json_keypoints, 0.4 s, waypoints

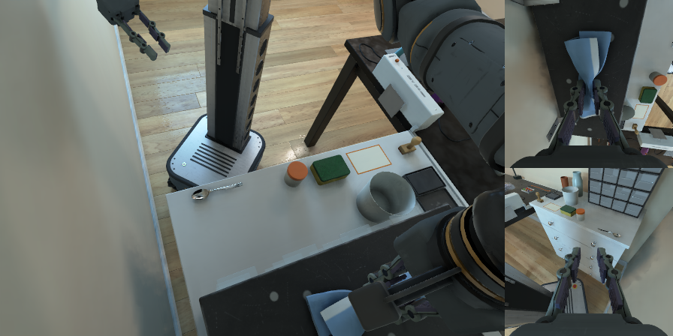R 230 -54 1008, 20 88 -42, 97 -22 0, 29. L 560 503 1136, 10 10 -99, -70 -70 -14, 13. Camera 655 334 1450, -48 -10 -87, -42 90 13
{"right": {"points": [205.2, -160.2, 1058.9, 205.6, -48.9, 1007.8, 253.6, -59.8, 1008.1]}, "left": {"points": [548.5, 490.9, 1255.0, 548.5, 491.3, 1133.8, 571.7, 514.4, 1138.4]}}

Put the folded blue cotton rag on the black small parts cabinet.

{"right": {"points": [205.2, -160.4, 1058.6, 205.7, -49.0, 1007.8, 253.6, -60.0, 1008.0]}, "left": {"points": [547.1, 489.1, 1250.5, 546.5, 488.6, 1129.4, 569.6, 511.6, 1133.7]}}
